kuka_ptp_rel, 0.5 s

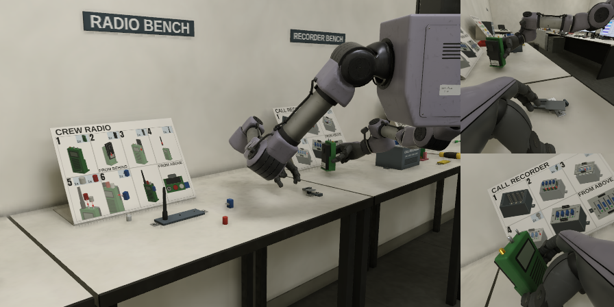R joints 43 -15 49 48 -54 2, 674 84 867, -14 85 -50, 99 17 1, 54, tips 15 12 124, 24 81 126, 5 81 125, -12 43 55, -28 40 51. L joints 12 37 93 90 -99 -29, 406 311 844, -47 -37 -80, -58 81 -3, 66, tips 15 -6 124, 24 -87 125, 5 -87 125, -11 -40 66, -27 -38 59. Torso joints 421. Base. Camera -1058 598 1229, 98 -5 -19, -6 -100 -1

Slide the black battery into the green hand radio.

R: PTP_REL {A1 0.07, A2 0.00, A3 -0.11, A4 0.04, A5 0.04, A6 -0.04}
R: GRIP(38.9)
L: PTP_REL {A1 0.05, A2 -0.01, A3 -0.05, A4 -0.01, A5 -0.03, A6 -0.02}
L: GRIP(65.7)
SET_base({forward -23.2, left 68.2, turn_left -14.22})
